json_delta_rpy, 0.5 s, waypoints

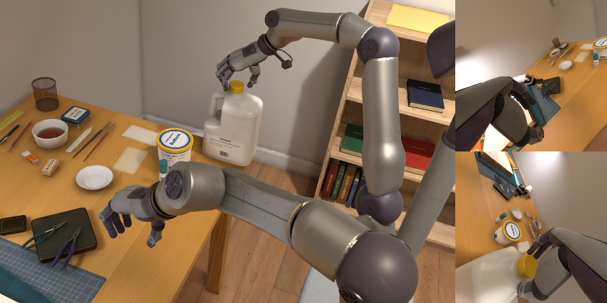R 492 -509 272, 16 -26 -95, 85 53 0, 61, tips 17 13 137, 26 90 138, 6 90 138, -15 90 134. L 468 180 325, 7 -1 -100, -97 22 -7, 49, tips 17 -19 137, 25 -84 139, 5 -84 138, -15 -85 134. Camera 150 735 1054, 21 -75 -63, -94 -34 8

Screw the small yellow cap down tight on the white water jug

{"right": {"position": {"x": 1.3, "y": -1.5, "z": -0.3}, "rotation": {"roll": -0.9, "pitch": -0.7, "yaw": 35.6}, "grip": 0.36, "thumb": {"thumb_x": 0.0, "thumb_y": 12.7, "thumb_z": 0.0}, "index": {"index_x": -1.0, "index_y": -12.5, "index_z": 0.0}, "middle": {"middle_x": 0.0, "middle_y": -12.5, "middle_z": 0.0}, "ring": {"ring_x": 1.0, "ring_y": -12.5, "ring_z": 0.0}}, "left": {"position": {"x": 0.2, "y": 0.1, "z": -0.1}, "rotation": {"roll": 0.0, "pitch": -0.3, "yaw": 0.3}, "thumb": {"thumb_x": 0.1, "thumb_y": 0.1, "thumb_z": 0.5}, "middle": {"middle_x": 0.0, "middle_y": -0.4, "middle_z": -0.1}, "ring": {"ring_x": 0.0, "ring_y": -0.2, "ring_z": 0.0}}}
